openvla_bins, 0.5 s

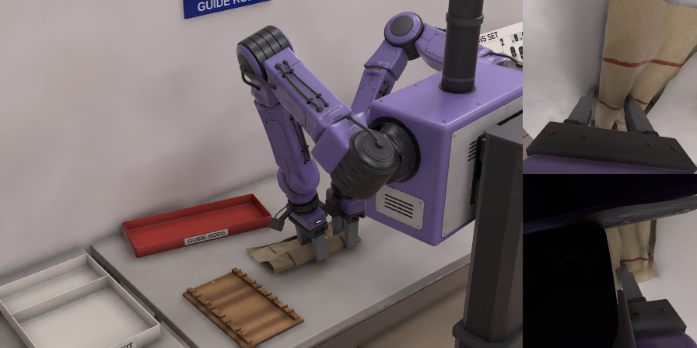R 199 154 1857, 3 89 45, -51 -38 77, 38. L 122 174 1815, 20 81 55, -51 -40 76, 53. Base. Camera 1815, -2 -89 -46

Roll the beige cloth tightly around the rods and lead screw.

128 128 128 128 128 128 76 128 128 128 128 128 128 125 128 128 128
